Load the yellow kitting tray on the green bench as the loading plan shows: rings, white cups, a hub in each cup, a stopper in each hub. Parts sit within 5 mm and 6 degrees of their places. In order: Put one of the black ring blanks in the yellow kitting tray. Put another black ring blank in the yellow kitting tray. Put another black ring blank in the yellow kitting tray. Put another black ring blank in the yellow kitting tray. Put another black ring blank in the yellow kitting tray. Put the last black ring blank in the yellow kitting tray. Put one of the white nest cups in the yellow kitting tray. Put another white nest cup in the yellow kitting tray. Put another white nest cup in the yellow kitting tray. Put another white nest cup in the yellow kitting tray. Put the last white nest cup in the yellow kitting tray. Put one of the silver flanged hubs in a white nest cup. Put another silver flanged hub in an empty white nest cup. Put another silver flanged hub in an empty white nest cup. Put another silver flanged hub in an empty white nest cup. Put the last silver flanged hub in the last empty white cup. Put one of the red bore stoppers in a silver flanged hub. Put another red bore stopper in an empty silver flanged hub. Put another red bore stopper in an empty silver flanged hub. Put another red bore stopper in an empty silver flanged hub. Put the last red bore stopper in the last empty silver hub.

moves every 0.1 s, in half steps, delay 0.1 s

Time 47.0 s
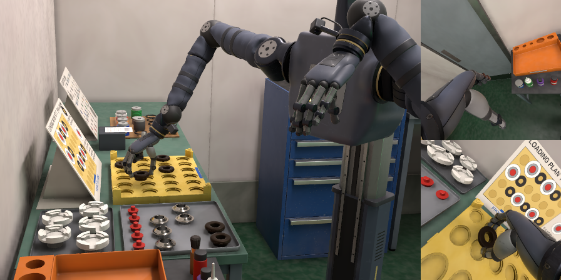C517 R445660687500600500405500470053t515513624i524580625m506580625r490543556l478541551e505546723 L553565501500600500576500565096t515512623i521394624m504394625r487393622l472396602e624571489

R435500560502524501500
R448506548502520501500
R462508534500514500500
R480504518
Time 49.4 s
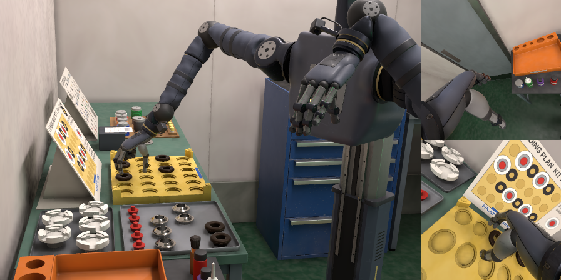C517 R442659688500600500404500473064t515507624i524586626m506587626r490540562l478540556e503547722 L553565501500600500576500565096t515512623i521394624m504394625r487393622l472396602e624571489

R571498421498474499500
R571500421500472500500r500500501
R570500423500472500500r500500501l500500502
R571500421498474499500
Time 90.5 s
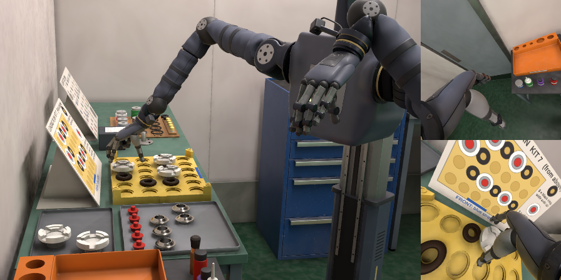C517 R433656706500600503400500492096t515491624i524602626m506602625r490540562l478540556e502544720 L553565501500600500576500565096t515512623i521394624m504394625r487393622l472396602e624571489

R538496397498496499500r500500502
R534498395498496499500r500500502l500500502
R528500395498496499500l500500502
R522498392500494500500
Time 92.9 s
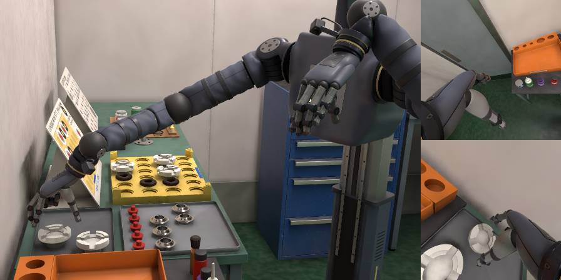C517 R403659584501600501404501473096t515491624i524602626m506603625r490540566l479539560e478596652 L553565501500600500576500565096t515512623i521394624m504394625r487393622l472396602e624571489

R498500504
hold
R499504502
R497516501
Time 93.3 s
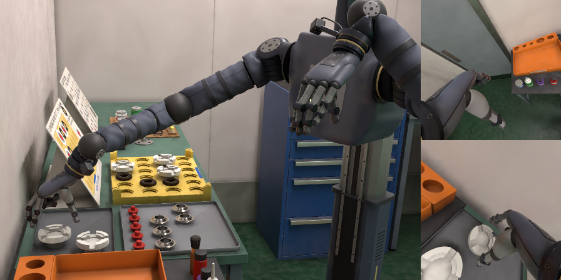C517 R403659584500600500404500473096t515491624i524602626m506602625r490540566l479539560e479596650 L553565501500600500576500565096t515512623i521394624m504394625r487393622l472396602e624571489

R497530501
R500534500
R500528500t500506501i500499500m500496500
R500516500499498502500t500513501i500491500m500488500
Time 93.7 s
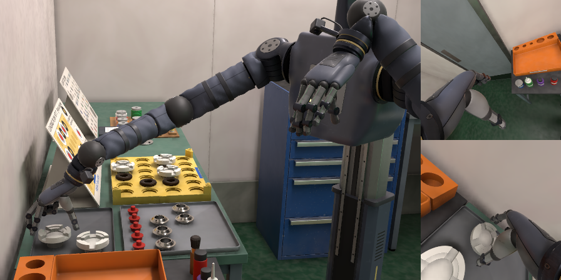C517 R402665584500600500404500473096t515492624i524601626m506602625r490540566l479539560e480598648 L553565501500600500576500565096t515512623i521394624m504394625r487393622l472396602e624571489

R499506502t500512500m500488500
Rt500504500i500494499m500490500
R500500500t499500500i500506499m501500500
Rt500506501i500504500m500499500r500500498l500501498
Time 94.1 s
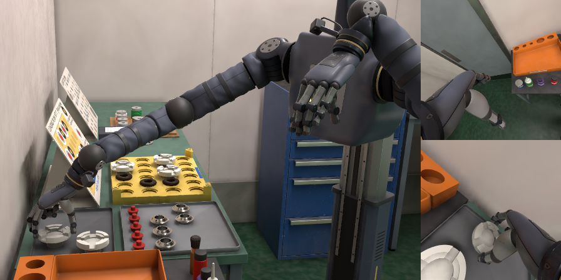C517 R402667584499600500404500472080t516498624i524593626m506593625r490540566l479539560e480598647 L553565501500600500576500565096t515512623i521394624m504394625r487393622l472396602e624571489

Rt500512502i500501501m500498500r500500497l500500497
Ri500497501m500496500r500500497
Rt500509501i500496501m500492500r500500497l501500497
Rt500508500r500500497
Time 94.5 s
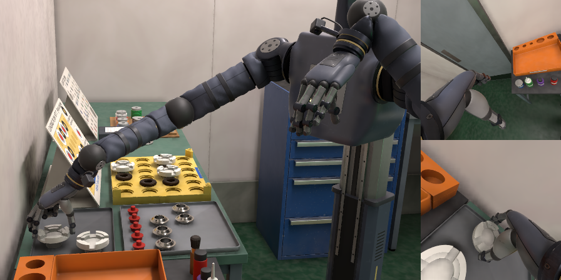C517 R402667584499600500404499472079t516502626i524596626m506595625r490540563l479539557e480598647 L553565501500600500576500565096t515512623i521394624m504394625r487393622l472396602e624571489

R500498500r500500497l501501498
R501484503r500500497l500500498
R507470505l500500498
R528462520498502499500r500501497l500500498
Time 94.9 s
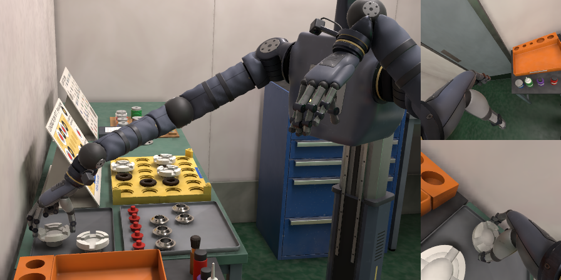C517 R402665584499600500404499472079t516501625i524596627m506594626r490540560l479540554e480598648 L553565501500600500576500565096t515512623i521394624m504394625r487393622l472396602e624571489

R553462541
R569468558500502500500
R577472566r500501499l500501499e509486610
R578478573501502498500e513476607
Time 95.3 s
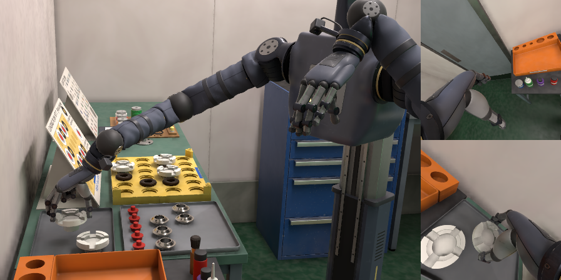C517 R414658594499600500404499474079t516501625i524595627m506594626r490541557l479540552e480598666 L553565501500600500576500565096t515512623i521394624m504394625r487393622l472396602e624571489

R574480578501504498500e517470602
R568482584i500499500r499501499l500501499
R562484588501502498500
R553486593502504496500
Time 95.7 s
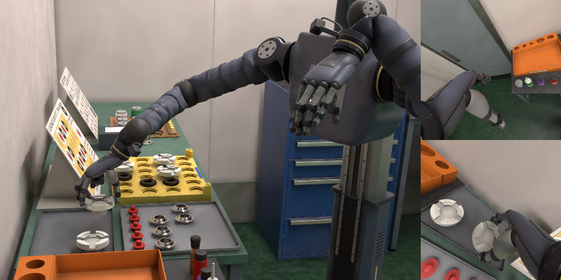C517 R430653611498600500403498476079t516501625i524595627m506594626r490542556l478541551e484592689 L553565501500600500576500565096t515512623i521394624m504394625r487393622l472396602e624571489

R545488596
R537490601499502497500
R529490605498504499500
R520490605
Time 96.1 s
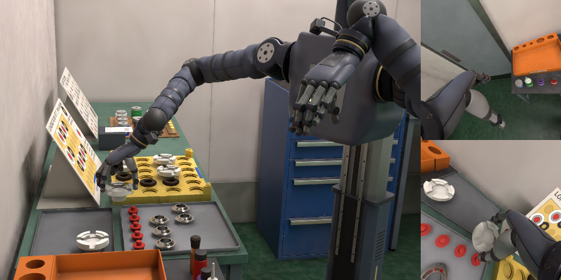C517 R439651632499600499402499478079t516501625i524596626m506594626r490542556l478542551e490577707 L553565501500600500576500565096t515512623i521394624m504394625r487393622l472396602e624571489

R511494606501502498500
R500496606501504498500
R494500605
R485504606
